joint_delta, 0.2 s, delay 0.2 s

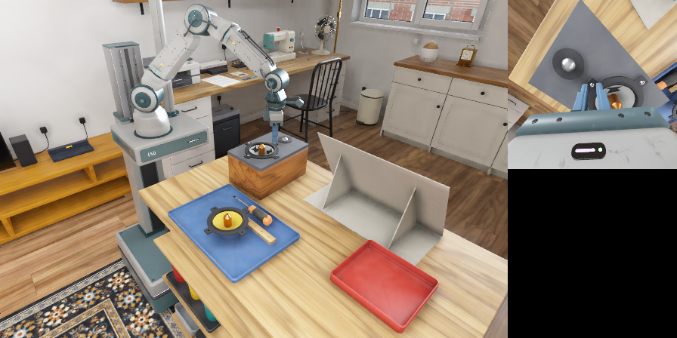R joints -48 35 -22 93 16 54 150, 519 317 171, 0 0 -100, 77 -63 0, 15. Torso joints 554. Base. Camera 1314 -454 718, -65 54 -53, 64 77 0

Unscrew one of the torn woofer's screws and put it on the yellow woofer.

R502504502505502491497500 B500500500
